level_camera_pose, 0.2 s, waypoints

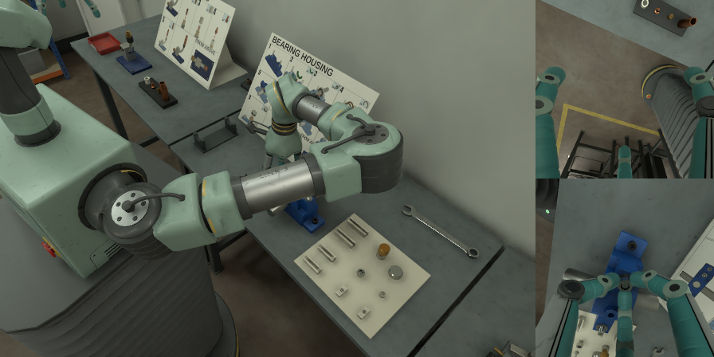R 40 696 645, 0 100 0, 84 0 54, 15, tips 0 -16 147, 14 7 147, -12 8 147. L -585 468 1065, 0 100 0, 100 0 4, 142, tips 0 82 147, 71 -41 147, -71 -41 147. Base. Camera 792, 0 75 67, 100 0 0
R510674411500600500584500554015t500500500i500500500m500500500 L354617516500600500600500504142t500500500i500500500m500500500 B500500500

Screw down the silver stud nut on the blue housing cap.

R510674411500600500590500457000t500502499i496499498m502498498
